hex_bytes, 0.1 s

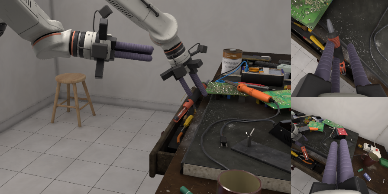R 7 175 826, 99 13 4, 14 -86 -49, 10. L 176 357 1052, 50 86 9, 57 -25 -79, 37. Camera 1347, 0 33 94, 100 0 0

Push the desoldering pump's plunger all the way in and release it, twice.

7D77F87FA85F86C8B6EA47D68E074B7227577E6C23
